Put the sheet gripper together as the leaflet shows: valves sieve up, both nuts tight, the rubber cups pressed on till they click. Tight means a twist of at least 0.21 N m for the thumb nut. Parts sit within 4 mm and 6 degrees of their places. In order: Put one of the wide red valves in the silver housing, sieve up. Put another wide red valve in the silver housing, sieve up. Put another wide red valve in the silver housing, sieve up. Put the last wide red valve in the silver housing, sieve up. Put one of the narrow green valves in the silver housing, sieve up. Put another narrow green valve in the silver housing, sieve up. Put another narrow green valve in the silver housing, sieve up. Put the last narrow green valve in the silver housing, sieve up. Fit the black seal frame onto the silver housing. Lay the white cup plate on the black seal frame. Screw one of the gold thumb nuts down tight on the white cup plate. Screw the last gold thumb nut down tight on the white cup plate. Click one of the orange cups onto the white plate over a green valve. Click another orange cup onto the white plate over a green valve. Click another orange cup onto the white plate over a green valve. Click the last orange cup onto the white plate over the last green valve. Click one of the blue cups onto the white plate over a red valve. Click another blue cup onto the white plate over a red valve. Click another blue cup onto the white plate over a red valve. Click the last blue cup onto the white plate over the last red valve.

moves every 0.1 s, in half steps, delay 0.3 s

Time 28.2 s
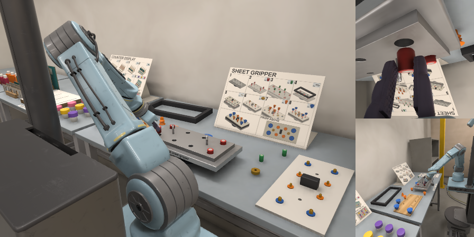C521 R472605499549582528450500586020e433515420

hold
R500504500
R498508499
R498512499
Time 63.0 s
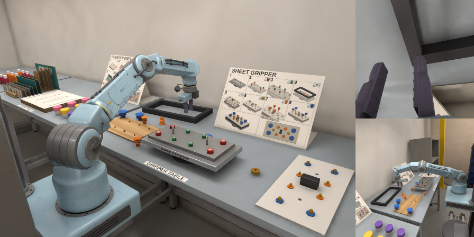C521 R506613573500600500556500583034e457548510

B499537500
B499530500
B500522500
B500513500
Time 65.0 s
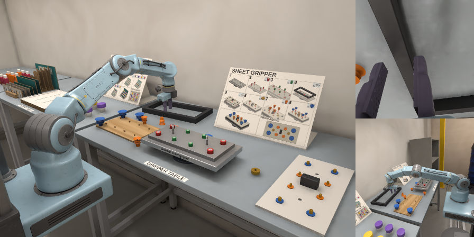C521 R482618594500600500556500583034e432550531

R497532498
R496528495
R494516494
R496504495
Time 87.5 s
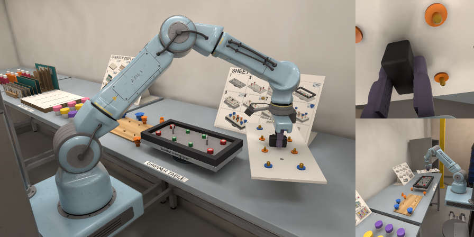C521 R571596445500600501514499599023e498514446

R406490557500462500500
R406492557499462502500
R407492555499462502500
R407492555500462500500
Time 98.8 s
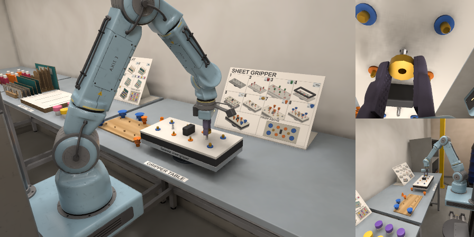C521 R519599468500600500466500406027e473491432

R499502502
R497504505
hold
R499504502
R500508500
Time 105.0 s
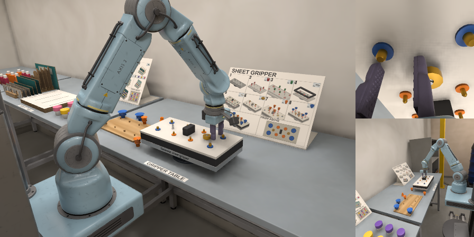C521 R527605471500600500436500424038e479495437

R477500516
hold
R500498500
hold
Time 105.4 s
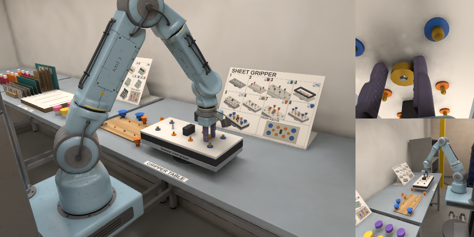C521 R519605468500600500436500423033e475493437

hold
hold
R500500500500500500487
hold
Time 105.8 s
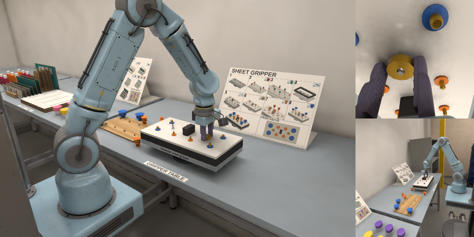C521 R518605469500600500436500423033e474493437

hold
hold
hold
hold
R499500502500518500500
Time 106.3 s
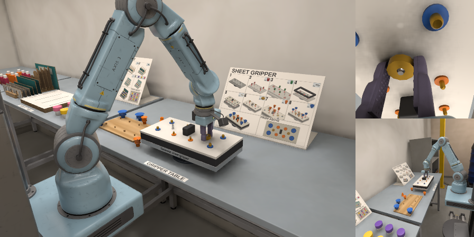C521 R518605469500600500436500423029e474493437

R497500505500550500500
R494500508500578500500
R495500511500594500500
R497500512500602500500
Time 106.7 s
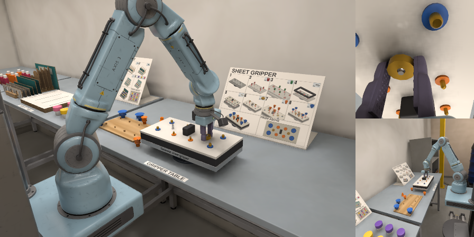C521 R518605469500600500432500427029e474493437

R498500513502604501500
R501500513502606501500
R504500512500606500500
R503500509500592500500
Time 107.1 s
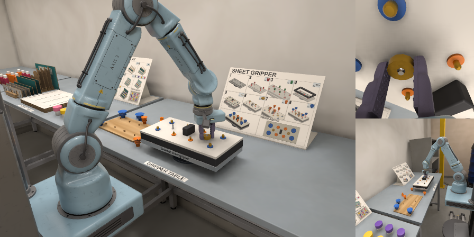C521 R517605471500600500401500485029e471493443

R506500506500566500500
R503500502500544500500
R502500504500536500500
R502500504500534500490
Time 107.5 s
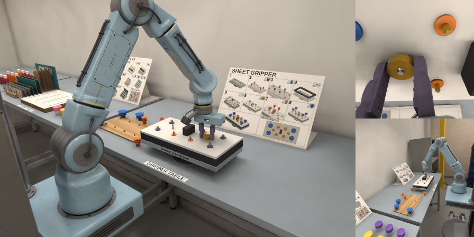C521 R517605474500600500417500556029e468493450

R502500504500536500500
R498500499500488500500
hold
hold
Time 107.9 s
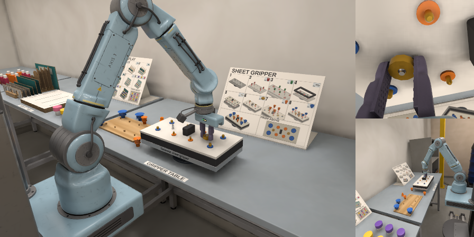C521 R518605474500600500437500578027e467494452

hold
hold
R500500500500496500511
hold
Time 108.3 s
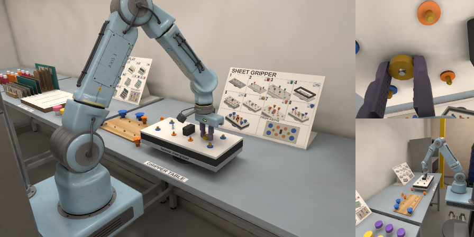C521 R518605474500600500434500575027e467494452

hold
R500500500
R499498502
R498496503
R499488504500494500500
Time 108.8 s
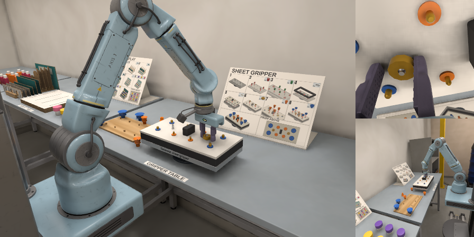C521 R518605474500600500433500574038e467494452

R502474504500480500500
R518468510500458500500
R541476521500434500500
R566486535500420500500
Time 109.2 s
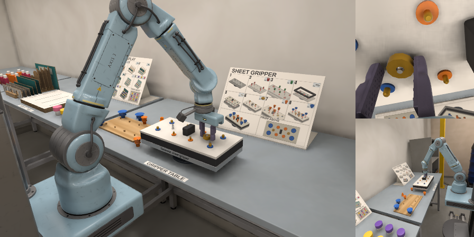C521 R518604475500600500432500573038e466494451

R583490542500418500500
R581496541500420500500
R570504535500416500500
R557518529500412500500
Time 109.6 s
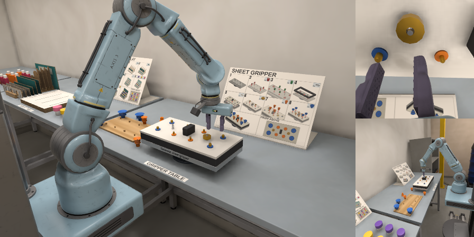C521 R526598479500600500407500536038e471495449

R551532525501414498500
R546556524501420498500
R537582520501430498500
R527590514500444500500
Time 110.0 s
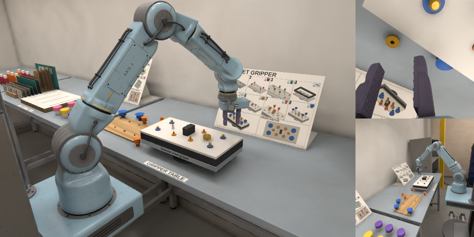C521 R542599487499600500404499473038e484504450

R513580506500460500500
R503552502501476498500
R499524502
hold
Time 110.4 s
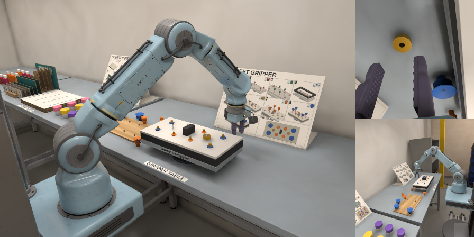C521 R550615491499600500430499428038e497516451

hold
hold
R496512502500502500500
R492524504500504500500
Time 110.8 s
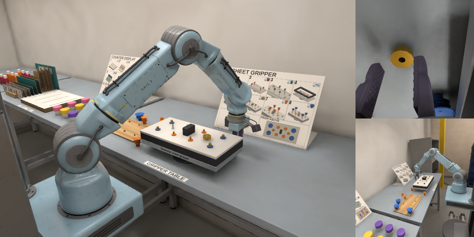C521 R551622492500600500439500421038e500520451

R495530504
R499526504
R502516504
R501506506
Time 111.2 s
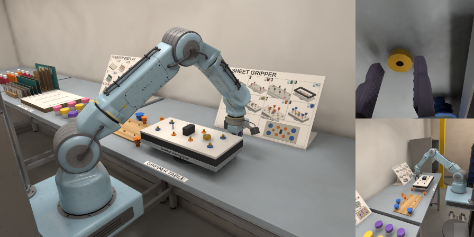C521 R550625492500600500437500422038e501521452

hold
hold
R503500499500500500483
hold
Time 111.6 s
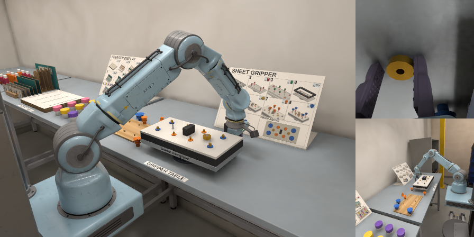C521 R550628493500600500437500422038e502523454

R500500500
hold
hold
hold
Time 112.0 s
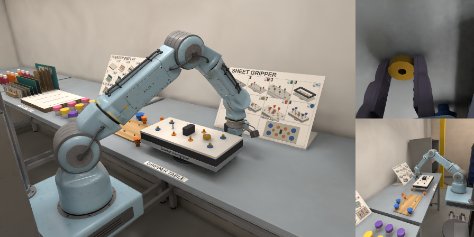C521 R550628493500600500437500422027e502523454

R500500500500500500490
hold
hold
hold
hold
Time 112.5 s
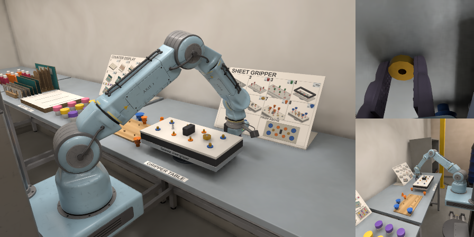C521 R550628493500600500437500422027e502523454

R500472500
R497440501500498500500
R486414500500494500500
R471406500499492502500e451440486
R447410500499490502500e441434487
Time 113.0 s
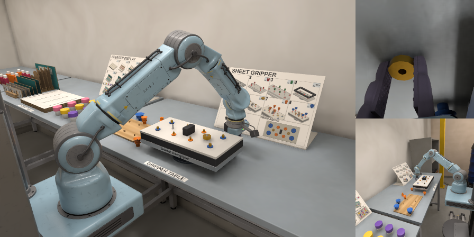C521 R550626493500600500437500422027e501522453

R426422503500486500500
R411440503500486500500
R401454503499486502500
R394468503499486502500
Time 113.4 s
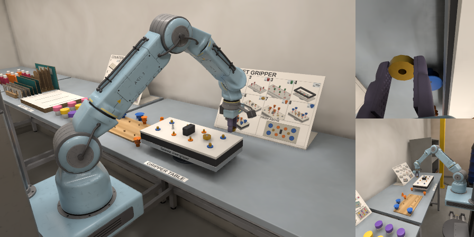C521 R546609493500600500441500419027e491509450

R391476501500488500500
R390484503500490500500
R391488504499490502500
R391496504499488502500
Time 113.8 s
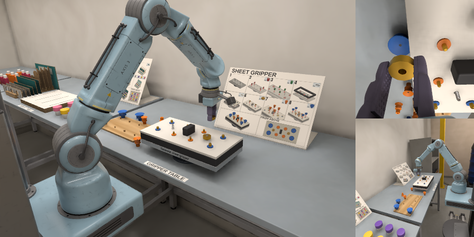C521 R523596494500600500451500413027e477497446

R397506503500486500500
R427526501500488500500
R458538501499492502500
R483528500499496502500
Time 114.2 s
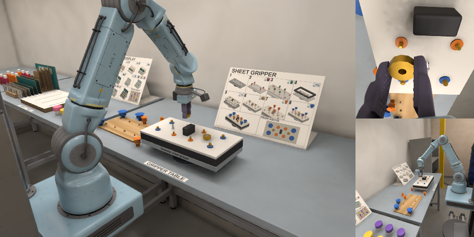C521 R499593495500600500459500409027e463489443

hold
hold
hold
hold
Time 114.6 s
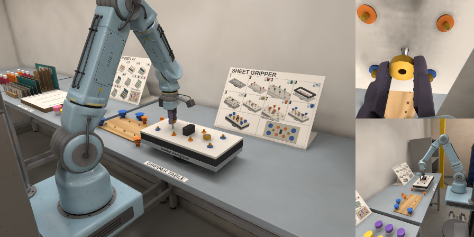C521 R488599495500600499465499406027e461489445

hold
R502504501
R503508499
R501510498
R500512500
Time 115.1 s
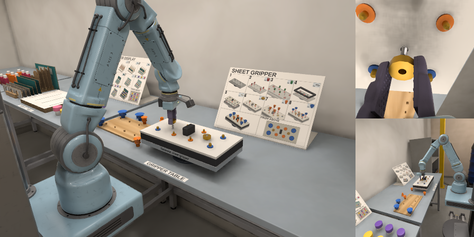C521 R488599495500600499465500406027e461489445

R499516502
R499520502500506500500
R496514502500538500500
R492504504502566501500
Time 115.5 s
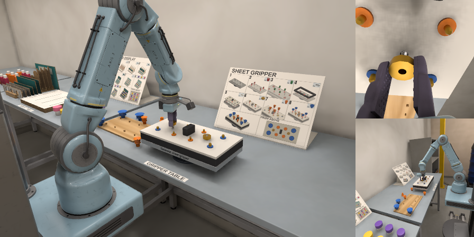C521 R488602495500600499465499406027e462490447

R495502504502550501500
hold
R499502502
hold
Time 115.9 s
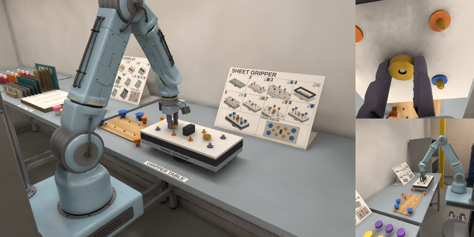C521 R487604495500600499438499422027e461490449

R498502503500500500511
R488502514
R482502526
R495502535
R511502537
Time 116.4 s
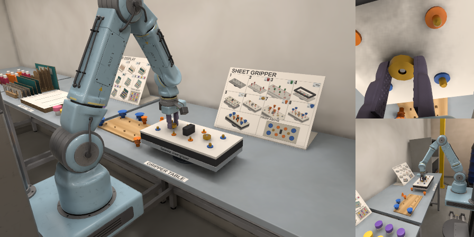C521 R487604495500600499435499424027e461490450

R528502531
R533502520
R535500502
R536500486
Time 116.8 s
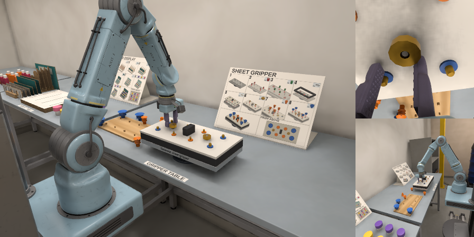C521 R484604501500600499435499424038e461492454

R533500472
R524500465
R507500461
R490500462500500500500
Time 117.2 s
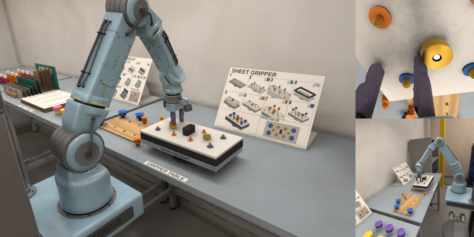C521 R492604504500600500435500424038e464494454

R475500469
R467500478
R461500497
R460500516
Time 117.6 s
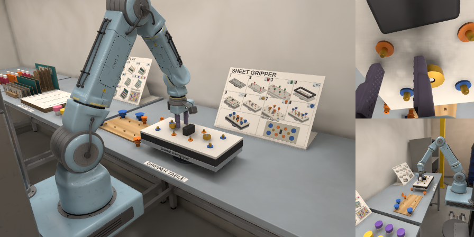C521 R495604497500600500435500424038e465492450

R468500529
R478500533
R493500536
R509500540
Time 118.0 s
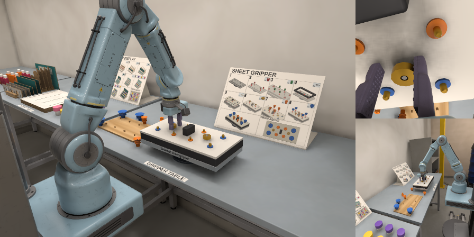C521 R488604494500600499435500424038e461491450

R526500532
R531500519
R535500502
R538500487
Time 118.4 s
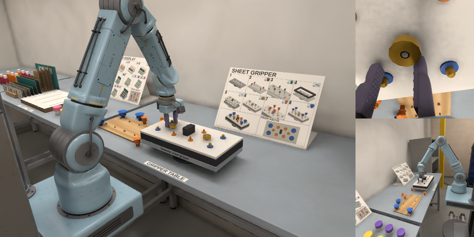C521 R485605502500600500435500424038e461492454

R533500472
R524500465
R507500461
R488500461
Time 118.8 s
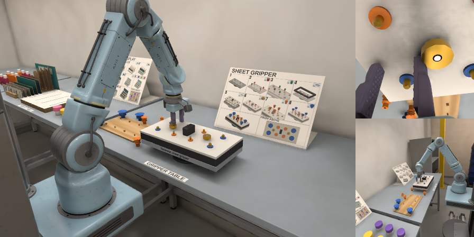C521 R492605504500600500435500424038e465494454

R474500468
R467500480
R461500497
R458500515
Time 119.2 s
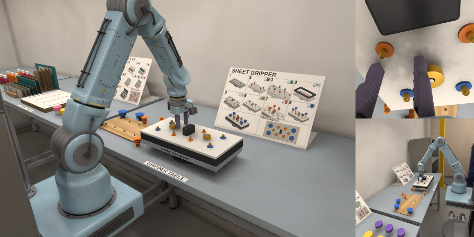C521 R495605496500600500435501424038e465493450

R465500530
R476498535
R493498536
R509500540
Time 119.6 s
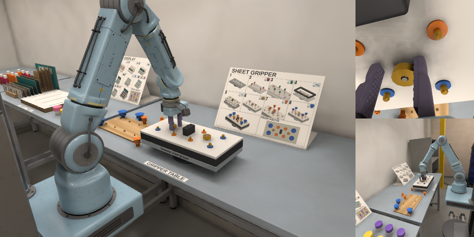C521 R488605494500600499435500424038e462491450

R526500532
R531500519
R535498502
R536498486
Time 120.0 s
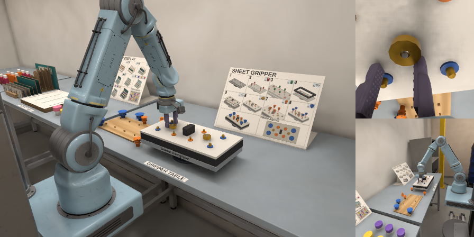C521 R485605502500600499435500424038e461492454

R536498471
R530498467
R511500462
R491500460
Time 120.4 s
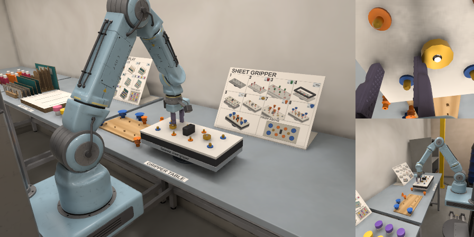C521 R492605504500600500435500424038e465494454

R475500466
R467500478500500500495
R462500496
R464500514
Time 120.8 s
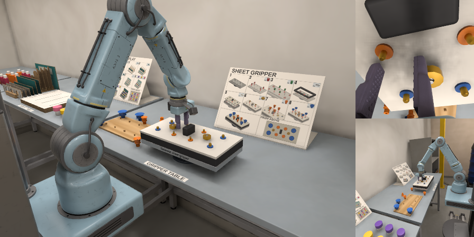C521 R495605496500600500435500424038e466493450

R478500514
hold
hold
hold
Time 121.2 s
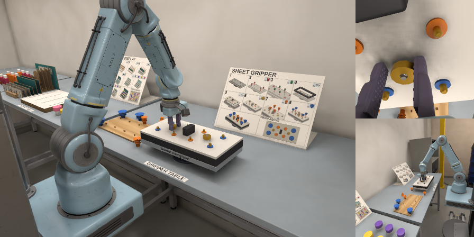C521 R488605495500600500435500424033e462491449

R500500500500500500487
hold
hold
hold
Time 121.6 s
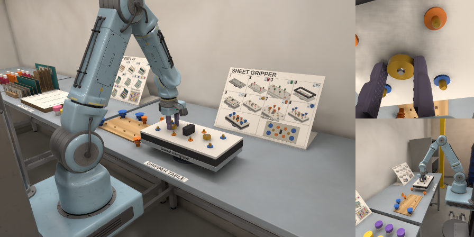C521 R487605495500600500435500424033e461491450

hold
hold
R498500499499506502490
R496500502499532502500
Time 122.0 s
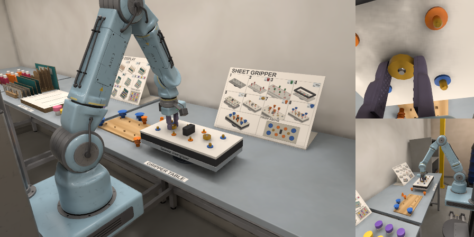C521 R487605495500600500435500424027e461491450

R494500506499564502500
R494500508499588502500e473500523
R495500511499602502500
R497500512501604503500
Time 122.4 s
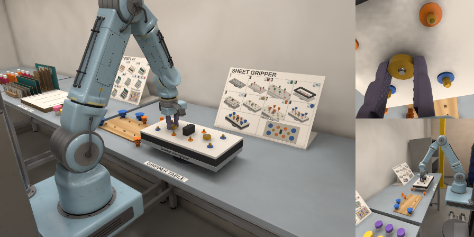C521 R486605496500600500423500436027e461491450

R498500513501606503500
R501500513502606501500
R504500512502606501500
R505500511502604501500
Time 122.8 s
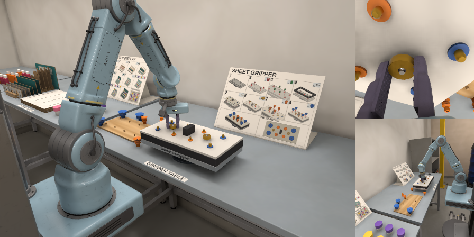C521 R486605498500600500400500496027e455491455

R508500510502606501500
R509500508502606501500
R500500500500500500500
hold
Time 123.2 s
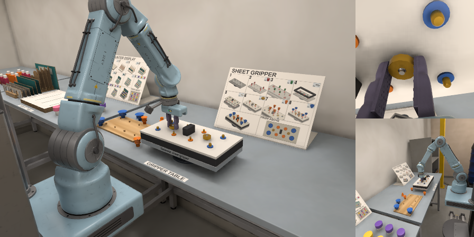C521 R487605501501600499434501575027e450492461

hold
hold
hold
R500500500500496500511
